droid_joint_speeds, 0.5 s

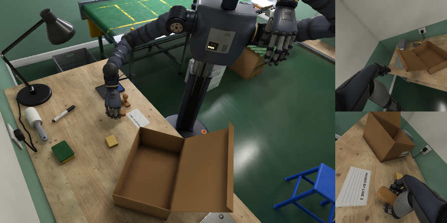R joints -19 52 19 105 67 -60 -21, 425 -452 58, 0 0 -100, 95 33 0, 31, tips 16 23 124, 20 69 125, 4 69 125, -13 68 121, -28 66 110. L joints 131 33 -80 105 97 -101 73, 437 85 540, 0 0 -100, -100 0 0, 96, tips 15 12 123, 21 -106 124, 4 -106 125, -13 -107 122, -28 -104 102. Torso joints 831. Camera 1073 -216 870, -66 2 -75, -12 99 13

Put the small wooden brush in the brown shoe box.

[0.47, 0.34, -0.19, 0.20, 0.16, -0.31, 0.38, 0.83, 0.000, 0.000, 0.000, 0.000, 0.000, 0.000, 0.000, 0.000, 0.000, 0.000, 0.000, 0.000, 0.000, 0.000, 0.000, 0.00, 0.00, 0.00, 0.00, 0.00, 0.00, 0.00, 0.00, 0.000, 0.000, 0.000, 0.000, 0.000, 0.000, 0.000, 0.000, 0.000, 0.000, 0.000, 0.000, 0.000, 0.000, 0.000, 0.000]
